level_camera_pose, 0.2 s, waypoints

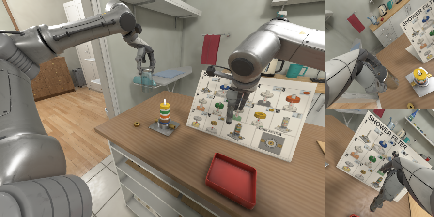R 252 237 408, 0 100 0, 58 0 81, 104, tips 9 -10 133, 25 112 135, 7 113 135, -11 113 131. L -79 126 622, 0 100 0, -58 0 -82, 50, tips 13 -16 134, 26 -82 136, 6 -82 136, -11 -47 60. Head 35 28. Camera 1281, 0 47 88, 100 0 0
R563559352500600500558500581104t500500500i500500500m500500500r500500500 L480531406500600500442500418050t500500500i500500500m500500500r500500500 E500500

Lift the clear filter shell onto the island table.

L476538408500600500442500418035t501478496i499512498m500510498r500501500
